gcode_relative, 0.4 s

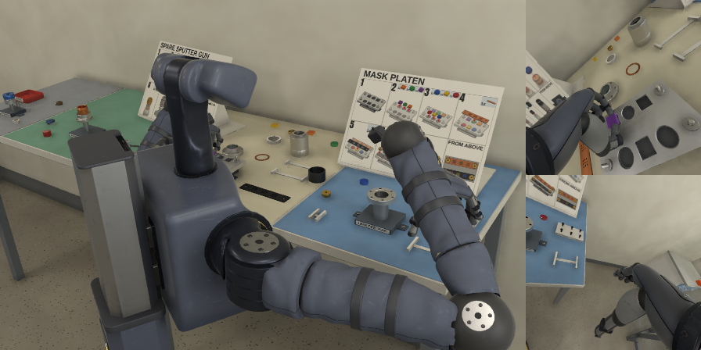R 449 -204 196, 0 0 -100, 100 0 0, 96, tips 15 -12 123, 21 106 124, 4 106 125, -13 107 122, -28 104 102. L 283 630 39, 0 0 -100, -87 -50 0, 9, tips 18 -30 107, 18 -63 108, 6 -45 63, -10 -42 56, -22 -42 51. Base. Camera -210 -916 785, 35 82 -45, 91 -42 -5

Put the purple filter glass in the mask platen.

T2 G91 G1 X0.0 Y0.0 Z0.0 A0.0 B0.0 C0.0 S11.9
T2 M100 (thumb) 0.0 7.5 2.5
T2 M100 (index) -1.1 -10.3 3.7
T2 M100 (ring) 0.2 1.1 0.4
